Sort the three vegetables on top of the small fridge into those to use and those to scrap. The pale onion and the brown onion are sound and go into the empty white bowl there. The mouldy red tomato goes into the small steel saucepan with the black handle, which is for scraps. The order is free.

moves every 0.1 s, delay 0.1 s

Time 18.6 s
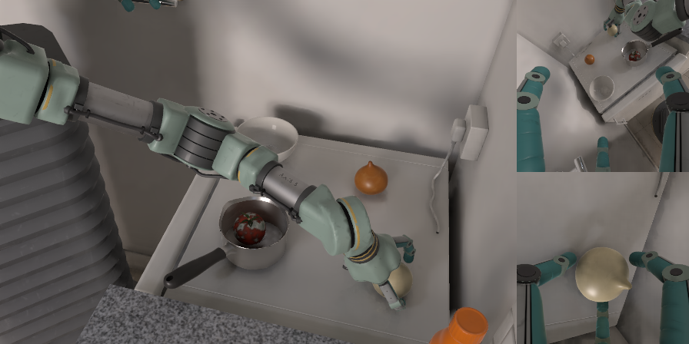C542 R558691388549585520582462457077t500453646i540523646m459523647e473633418 L449597488566565462451499413142t500582647i571459647m429459647e368508536

Rt500505500i496497500m504498500
Rt500505500i496497500m504498500
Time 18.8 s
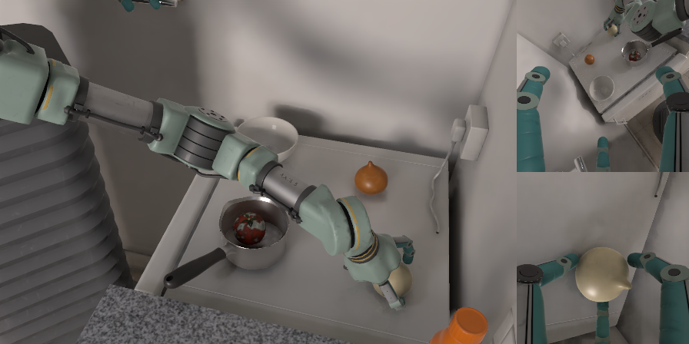C542 R558691388549585520582462457072t500457646i538522646m461522647e473633418 L449597488566565462451499413142t500582647i571459647m429459647e368508536

Rt500499500i496498500m500500499
Rt500502500i498499500m503498500
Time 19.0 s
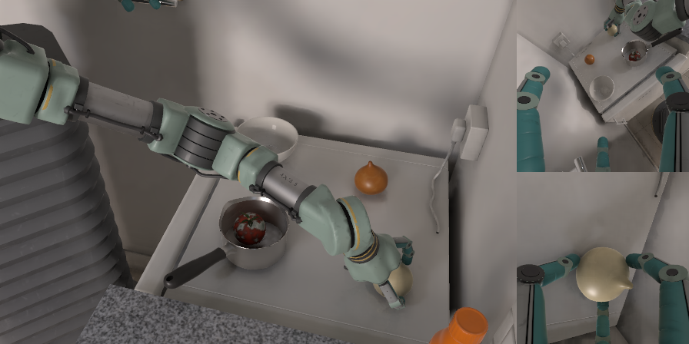C542 R558691388549585520582462457069t500458647i536521646m462522647e473633418 L449597488566565462451499413142t500582647i571459647m429459647e368508536

Rt500507499i493496499m509495499
Rt500512498i488493497m514492497
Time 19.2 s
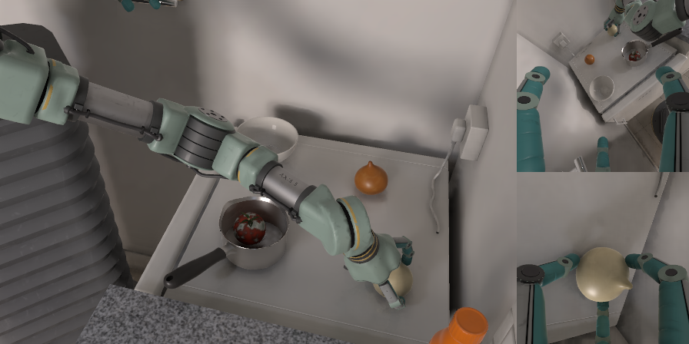C542 R558691388549585520582462457069t500457647i536521646m462522646e473632418 L449597488566565462451499413142t500582647i571459647m429459647e368508536

R499494500t500512497i486492496m515491496
R499485500
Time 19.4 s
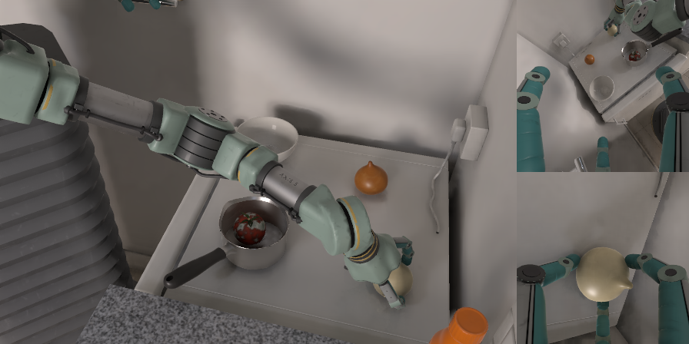C542 R558691388549585520582462457067t500459647i535520646m463522647e473632418 L449597488566565462451499413142t500582647i571459647m429459647e368508536

R498473502
R495460505500499500500
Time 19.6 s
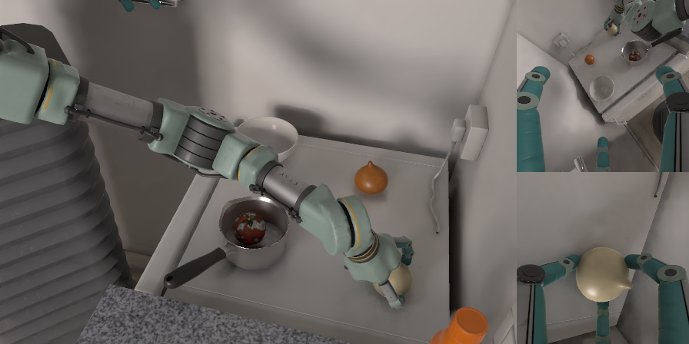C542 R559690388549585520582462457066t500459646i535520646m463521646e473632418 L449597488566565462451499413142t500582647i571459647m429459647e368508536

R490451513500496500500e501488518
R485447522500493500500
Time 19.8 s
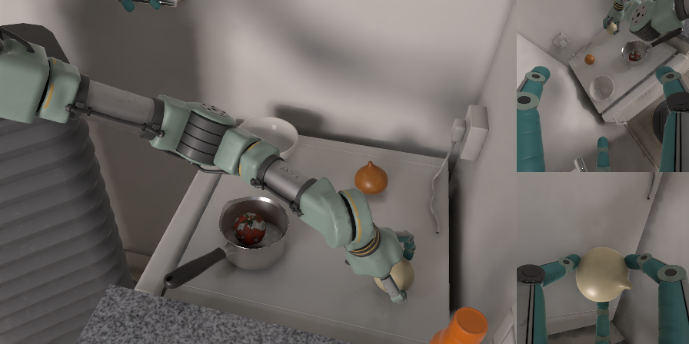C542 R558685388549585520582462457066t500459646i535520646m463521646e474631420 L449597488566565462451499413142t500582647i571459647m429459647e368508536

R484454526500492500500
R488469520
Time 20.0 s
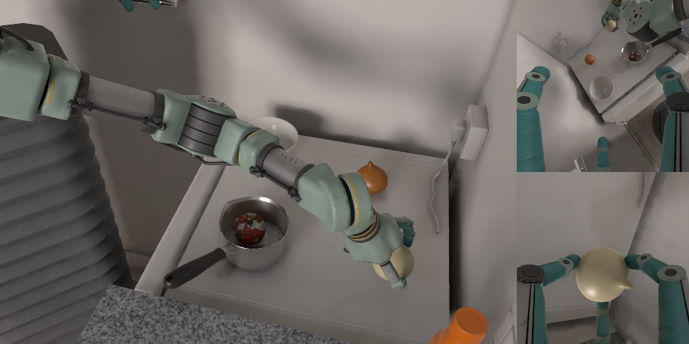C542 R557678391549585521583462459066t500459646i535520646m463521646e474629423 L449597488566565462451499413142t500582647i571459647m429459647e368508536

hold
hold
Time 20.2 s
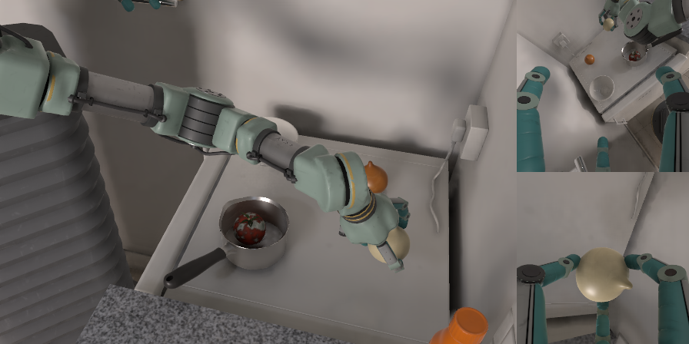C542 R554672395548585523585462463066t500459646i535520646m463521646e473627427 L449597488566565462451499413142t500582647i571459647m429459647e368508536

hold
hold
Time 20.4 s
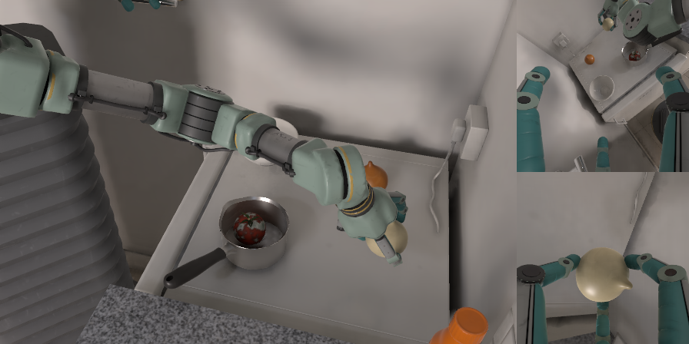C542 R554671396548585524585462463066t500459646i535520646m463521646e473627428 L449597488566565462451499413142t500582647i571459647m429459647e368508536

R498497499
hold
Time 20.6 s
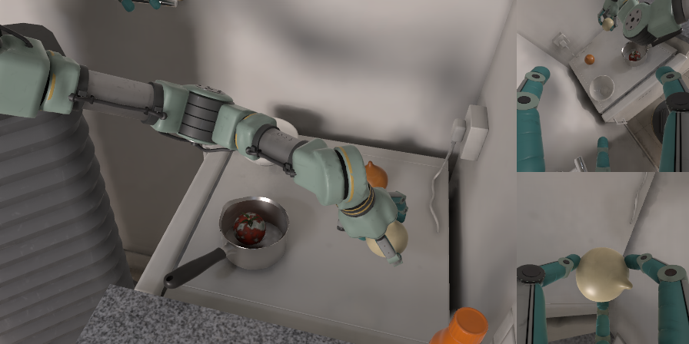C542 R554671396548585524585462464066t500459646i535520646m463521646e473627428 L449597488566565462451499413142t500582647i571459647m429459647e368508536

R498497500
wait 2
R498497501
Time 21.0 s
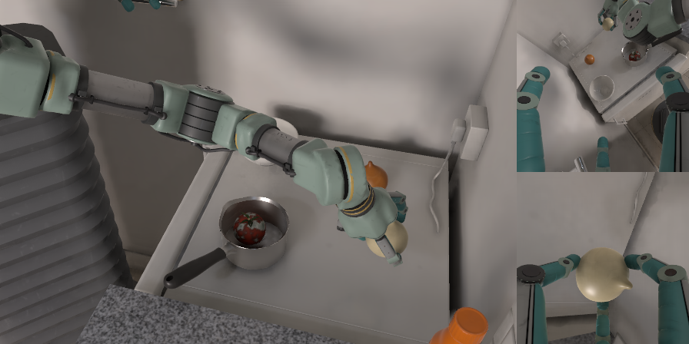C542 R554670396548585524585462464066t500459646i535520646m463521646e473627428 L449597488566565462451499413142t500582647i571459647m429459647e368508536

hold
R498497501
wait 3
R498496502500499499500i488492497m513491497
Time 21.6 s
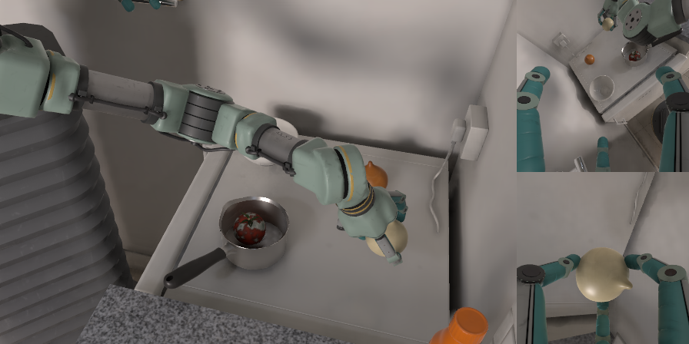C542 R554670396548585524585462464066t500459646i535520646m463521646e473627428 L449597488566565462451499413142t500582647i571459647m429459647e368508536

R499494505500498499500e498505499
R499491511500497499500e496508498
R498488517500496500500e494512497
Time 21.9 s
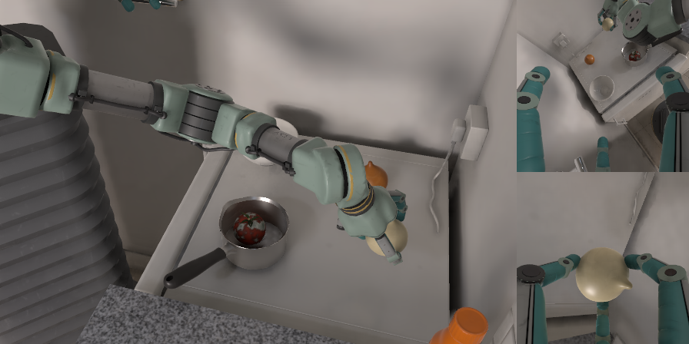C542 R554670396548584524585462464066t500459646i535520646m463521646e473627428 L449597488566565462451499413142t500582647i571459647m429459647e368508536

R497485525501494500500e492514498
R496484535501492499500e490516500
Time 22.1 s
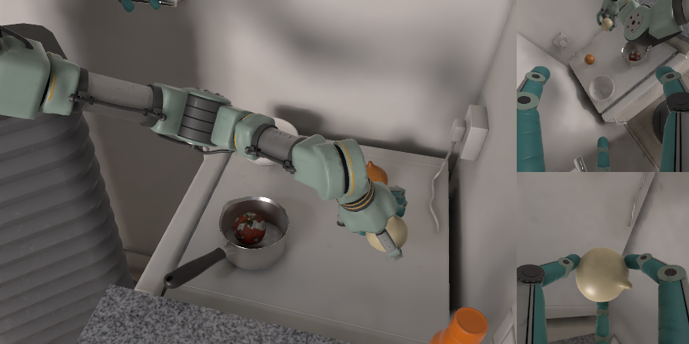C542 R554669398547584525586462466066t500459646i535520646m463521646e472629428 L449597488566565462451499413142t500582647i571459647m429459647e368508536

R493484546501490499500e487519501
R489484557501488499500e483521503
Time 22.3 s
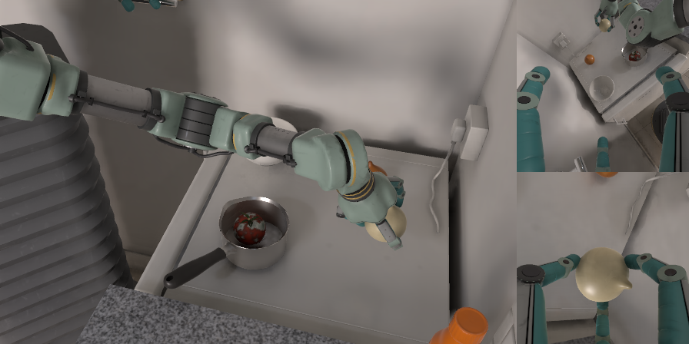C542 R554667403547584527587462469066t500459646i535520646m463521646e471631427 L449597488566565462451499413142t500582647i571459647m429459647e368508536

R483485568501485499500e480523504
R475489578501483499500e476525506
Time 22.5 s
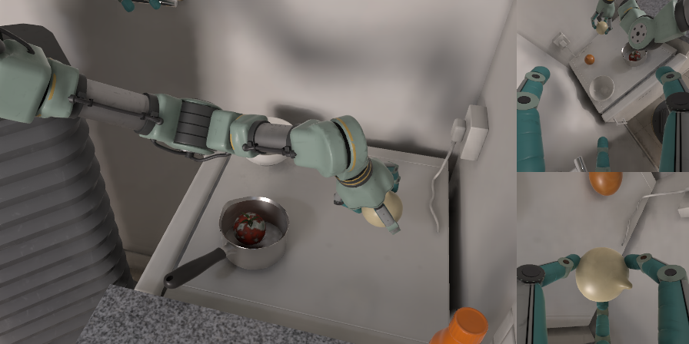C542 R553664411545584530588461474066t500459646i535520646m463521646e468635428 L449597488566565462451499413142t500582647i571459647m429459647e368508536

R467493586501481499500e473527508
R457497591501479499500e469528509
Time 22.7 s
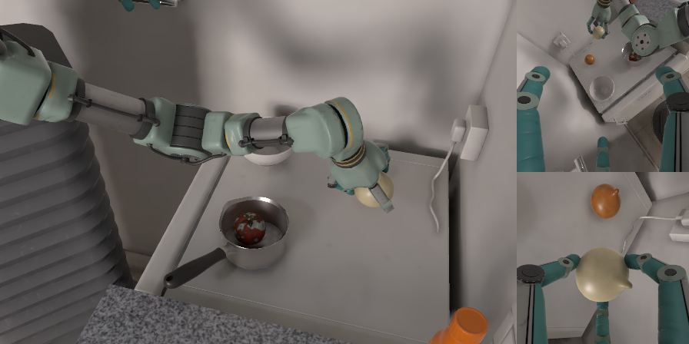C542 R550662422543584534590461481066t500459646i535520646m463521646e465638429 L449597488566565462451499413142t500582647i571459647m429459647e368508536

R449500593501478499500e467527510
R440504593501477500500e464526511
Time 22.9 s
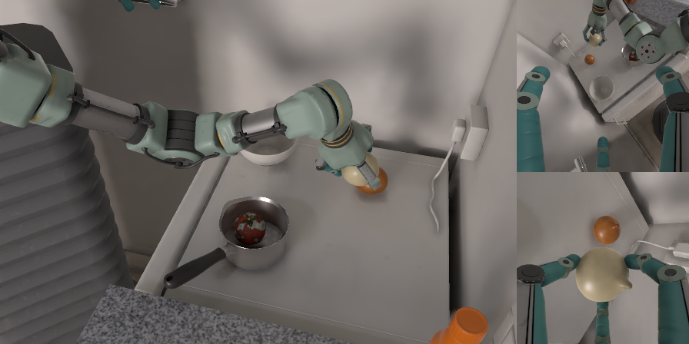C542 R545662436540583538591461490066t500459646i535520646m463521646e460643430 L449597488566565462451499413142t500582647i571459647m429459647e368508536

R435506589502477500500e463524511
R431508582502478500500e463523511
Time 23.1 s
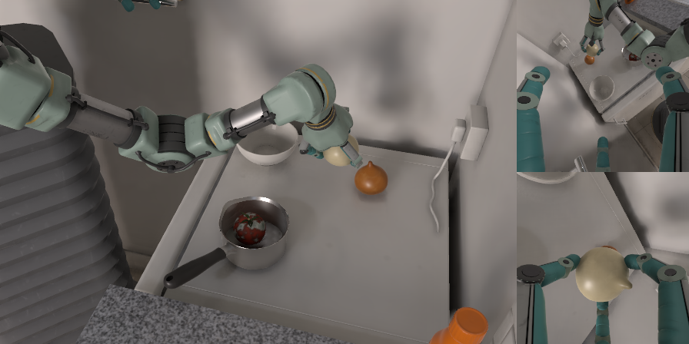C542 R537662451536583542592460501066t500459646i535520646m463521646e454647431 L449597488566565462451499413142t500582647i571459647m429459647e368508536

R432508571502480500500e465520509
R436507560501482500500e468517508
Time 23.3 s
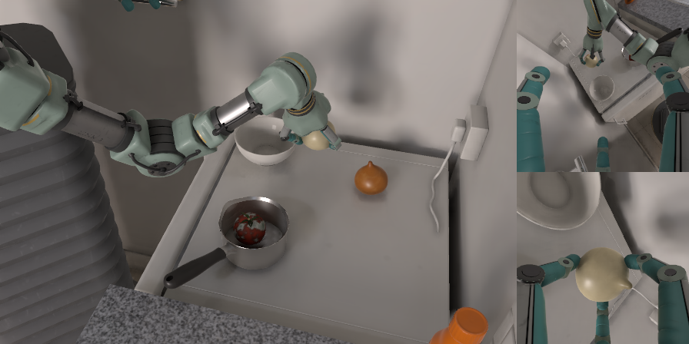C542 R527664464530583547591460512066t500459646i535520646m463521646e449651433 L449597488566565462451499413142t500582647i571459647m429459647e368508536

R445505547501485500500e473513506
R455503535501488500500e479509505
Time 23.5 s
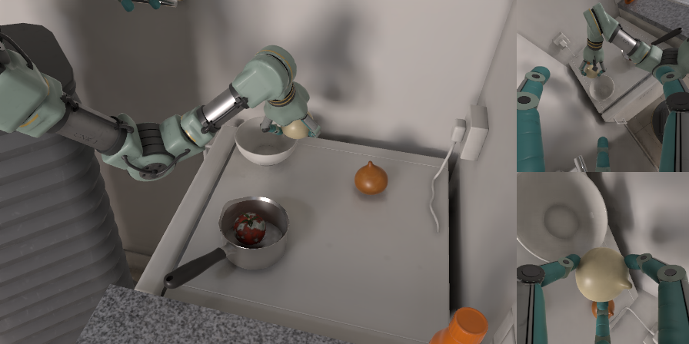C542 R516665475525583550589460521066t500459646i535520646m463521646e443655434 L449597489566565462451499413142t500582647i571459647m429459647e368508536

R469502523501492500500e486506503
R481501513
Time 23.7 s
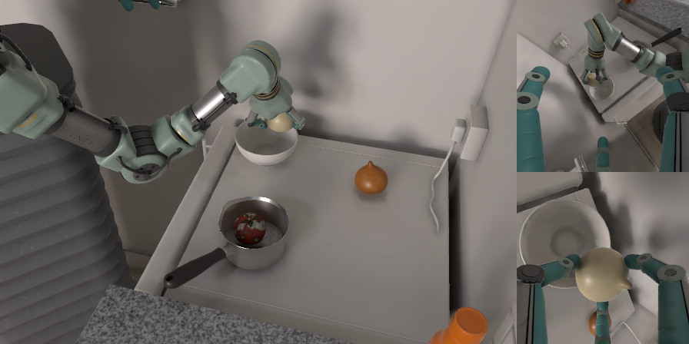C542 R509666482522583552587460527066t500459646i535520646m463521646e439656435 L449597489566565462451499413142t500582647i571459647m429459647e368508536

hold
hold
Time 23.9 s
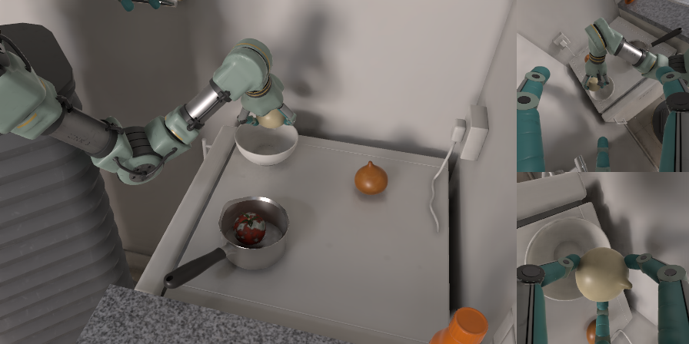C542 R505667485520582553587460530066t500459646i535520646m463521646e437657435 L449597489566565462451499413142t500582647i571459647m429459647e368508536

hold
hold
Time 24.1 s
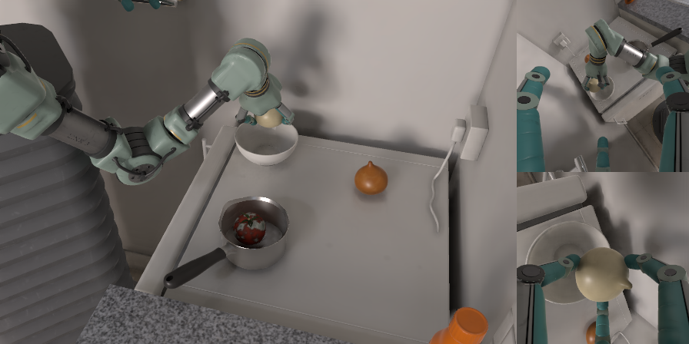C542 R504667485520582553586460530066t500459646i535520646m463521646e437657435 L449597489566565462451499413142t500582647i571459647m429459647e368508536

hold
R499498498
R500498497
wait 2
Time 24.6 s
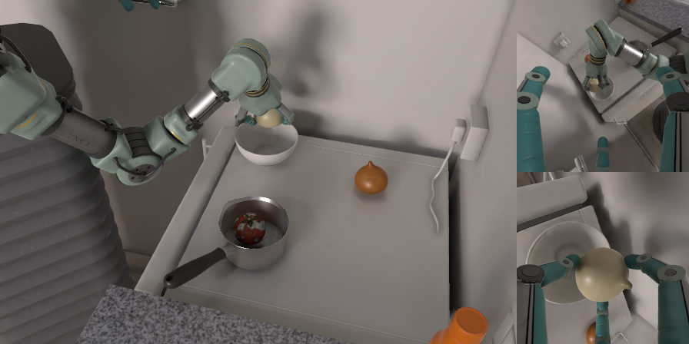C542 R504667485520582553586460530066t500459646i535520646m463521646e437657435 L449597489566565462451499413142t500582647i571459647m429459647e368508536

hold
R499507499497500501500
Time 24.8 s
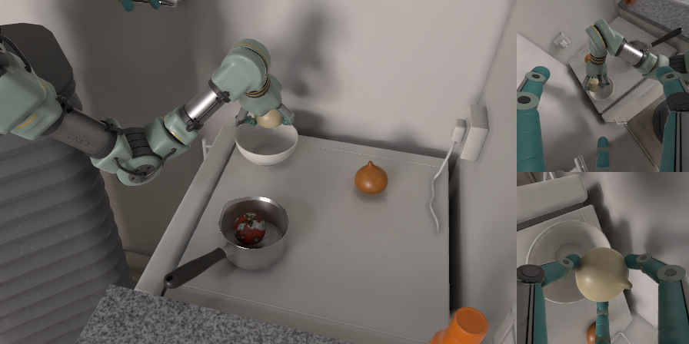C542 R504667485520582553586460530066t500459646i535520646m463521646e437658435 L449597489566565462451499413142t500582647i571459647m429459647e368508536

R499517499494499502500
R498529499490499504500i488491497m513490497
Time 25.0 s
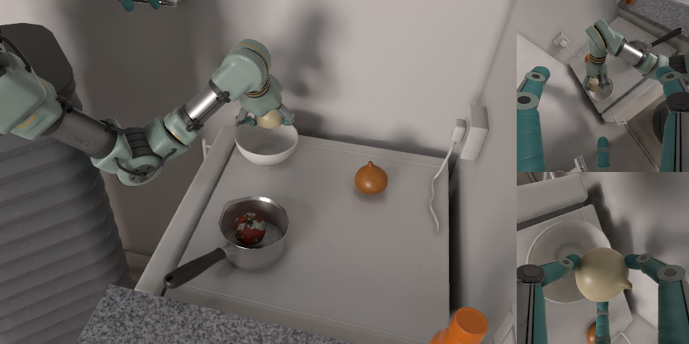C542 R504668485519583552587461531066t500459646i535520646m463521646e437657435 L449597489566565462451499413142t500582647i571459647m429459647e368508536

R498536499488499504500e500499503
R499538501489500503500e497499505
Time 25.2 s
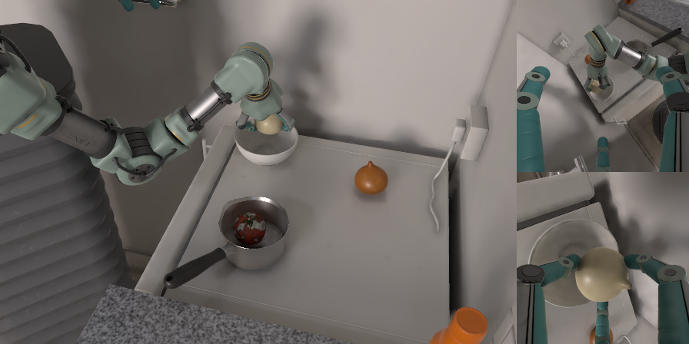C542 R504673485517586548587464533066t500458646i535519646m463520646e437657435 L449597489566565462451499413142t500582647i571459647m429459647e368508536

R500536503493500502500
R500528504
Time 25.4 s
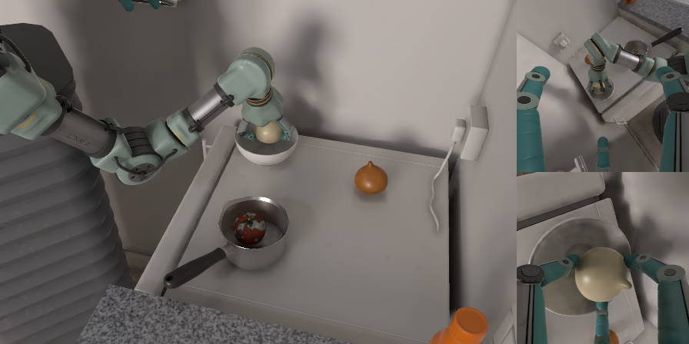C542 R504679485515589542588468536066t500458646i534519646m463520646e436658436 L449597489566565462451499413142t500582647i571459647m429459647e368508536

R500520503
R499511502
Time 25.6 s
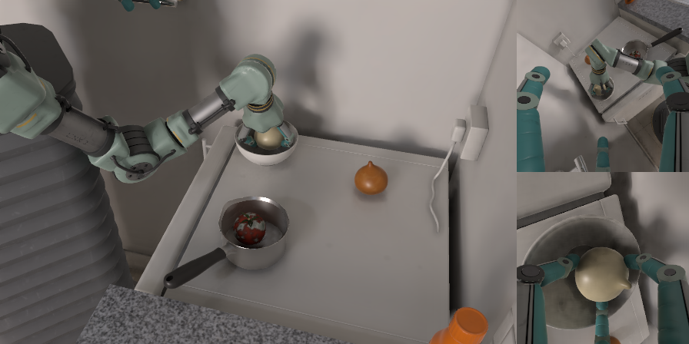C542 R504684485515590541588469536066t500458646i534519646m463520646e435658437 L449597489566565462451499413142t500582647i571459647m429459647e368508536

hold
hold
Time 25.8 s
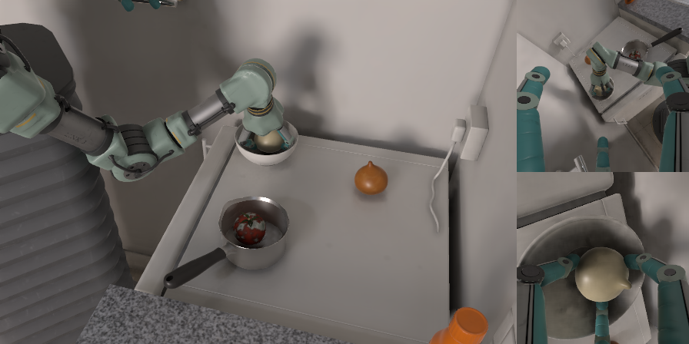C542 R504686486515590541588469536066t500458646i534519646m463520646e434658438 L449597489566565462451499413142t500582647i571459647m429459647e368508536

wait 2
Rt500506499i494496499m507496499
R500497498t500499500i499500500m501500500
Rt500498500i501501500m499501500
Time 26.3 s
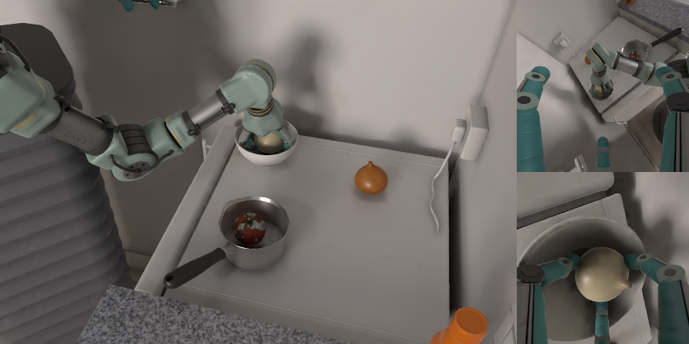C542 R504687486514590541588469536066t500458646i535519646m463520646e434657438 L449597489566565462451499413142t500582647i571459647m429459647e368508536

R499495498t500497500i502501500m498501500
R499494498i503501500m498501500
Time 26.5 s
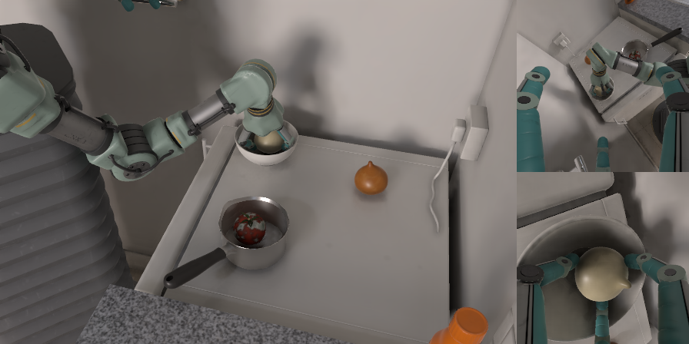C542 R504686486514590541588469536069t500456647i535520646m462521647e434657438 L449597489566565462451499413142t500582647i571459647m429459647e368508536

R499493498m498501500
R499488497m498501500
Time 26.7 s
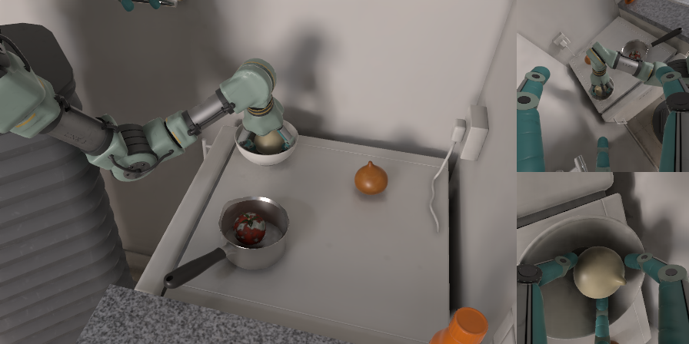C542 R504686486515590541588469536072t500454647i536520646m461521647e434658438 L449597489566565462451499413142t500582647i571459647m429459647e368508536

R499480495m499500500
R501467489501502500500e517498489
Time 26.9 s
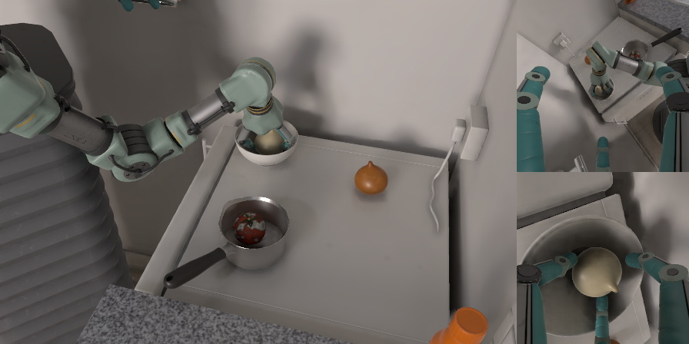C542 R504685486515590541588469536074t500454647i538521646m460522647e434657438 L449597488566565462451499413142t500582647i571459647m429459647e368508536

R506457481502505500500i501502500m501500500e525496483
R520458469504510500500e529494480
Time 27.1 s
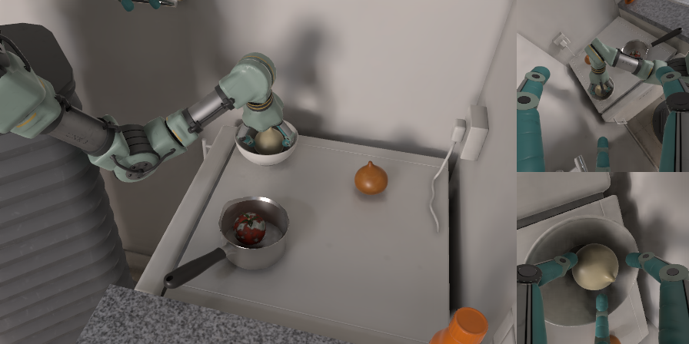C542 R504681485515590541588469536074t500454646i538521646m459522647e436657437 L449597489566565462451499413142t500582647i571459647m429459647e368508536

R535466460505514500500i501502500m501501500e529491483
R547479453507519501500i501501500e525490489
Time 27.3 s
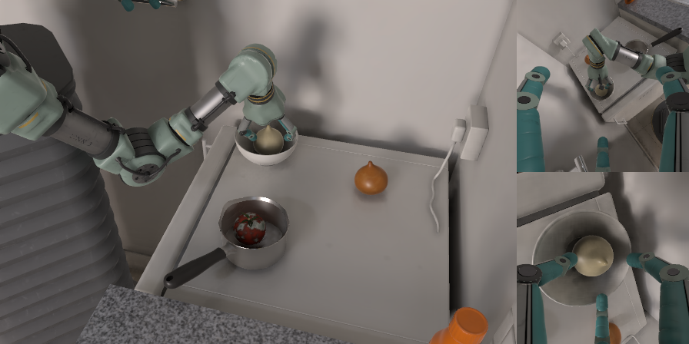C542 R506674481517589542589468532074t500454646i538522646m460522647e440657433 L449597489566565462451499413142t500582647i571459647m429459647e368508536

R554488451508522501500e522489495
R556495452509524501500e519488500
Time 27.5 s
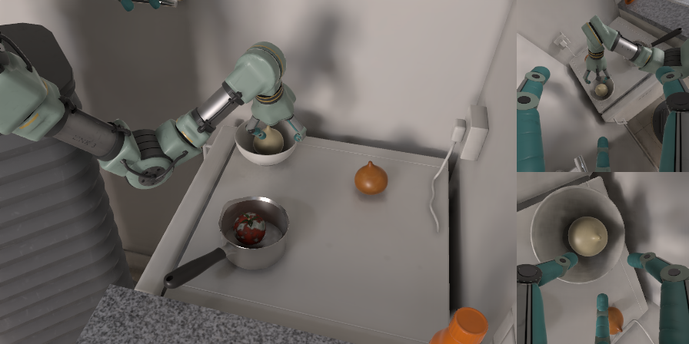C542 R513670474520588543592468523075t500454646i539523646m460523647e444656431 L449597488566565462451499413142t500582647i571459647m429459647e368508536

R557499454509525500500e517484509
R557503455509525500500e517479514
